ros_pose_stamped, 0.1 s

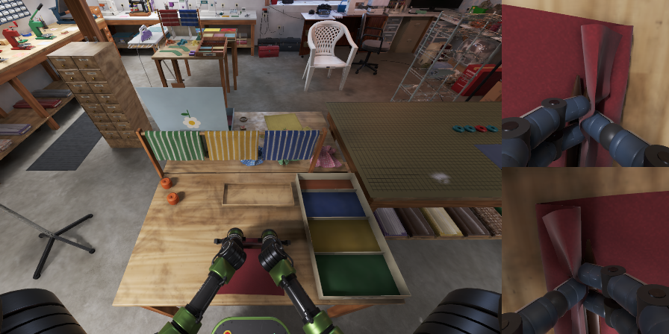R 447 -75 36, 21 0 -98, -98 0 -21, 0, tips 0 -8 146, 12 3 147, -12 4 148. L 453 62 36, 20 0 -98, 98 0 20, 0, tips 0 6 146, 12 -6 148, -12 -6 147. Base. Head 0 48. Camera 111 0 941, 67 0 -74, 0 -100 0
right_pose: {position: {x: 0.4472, y: -0.0750, z: 0.0360}, orientation: {x: -0.702, y: 0.705, z: -0.074, w: 0.072}}
right_gripper: {position: 0.0000}
right_thumb: {thumb_x: 0.0000, thumb_y: -0.0084, thumb_z: 0.1458}
right_index: {index_x: 0.0115, index_y: 0.0032, index_z: 0.1473}
right_middle: {middle_x: -0.0115, middle_y: 0.0041, middle_z: 0.1475}
left_pose: {position: {x: 0.4526, y: 0.0625, z: 0.0359}, orientation: {x: 0.705, y: 0.702, z: 0.073, w: 0.072}}
left_gripper: {position: 0.0000}
left_thumb: {thumb_x: 0.0000, thumb_y: 0.0061, thumb_z: 0.1460}
left_index: {index_x: 0.0115, index_y: -0.0056, index_z: 0.1475}
left_middle: {middle_x: -0.0115, middle_y: -0.0062, middle_z: 0.1468}
base: {forward: 0.0000, left: 0.0000, turn_left: 0.000}
head: {pan: -0.001, tilt: 0.837}

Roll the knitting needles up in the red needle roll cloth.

right_pose: {position: {x: 0.4455, y: -0.0752, z: 0.0335}, orientation: {x: -0.702, y: 0.705, z: -0.074, w: 0.072}}
right_thumb: {thumb_x: 0.0000, thumb_y: 0.0011, thumb_z: 0.1420}
right_index: {index_x: 0.0115, index_y: -0.0053, index_z: 0.1435}
right_middle: {middle_x: -0.0115, middle_y: -0.0046, middle_z: 0.1437}
left_pose: {position: {x: 0.4519, y: 0.0620, z: 0.0337}, orientation: {x: 0.704, y: 0.702, z: 0.073, w: 0.072}}
left_thumb: {thumb_x: 0.0000, thumb_y: -0.0038, thumb_z: 0.1412}
left_index: {index_x: 0.0115, index_y: 0.0032, index_z: 0.1436}
left_middle: {middle_x: -0.0115, middle_y: 0.0006, middle_z: 0.1437}
base: {forward: 0.0001, left: 0.0000, turn_left: 0.000}
head: {pan: -0.004, tilt: 0.837}
